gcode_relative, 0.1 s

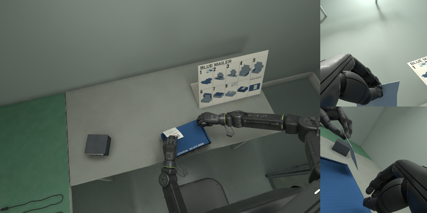R 490 -48 933, 8 50 -86, 49 73 47, 5, tips 13 30 105, 18 48 105, 4 48 105, -11 49 103, -23 51 92. L 442 110 981, 76 -51 -41, -50 -5 -87, 0, tips 13 -35 104, 18 -44 106, 4 -45 105, -10 -49 102, -23 -45 91. Base. Camera 222 223 1947, 39 -8 -92, -27 -96 -3

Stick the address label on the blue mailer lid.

T1 G91 G1 X0.0 Y0.0 Z0.0 A0.0 B0.0 C0.0 S5.8
M100 (base) -0.8 -17.0 0.2
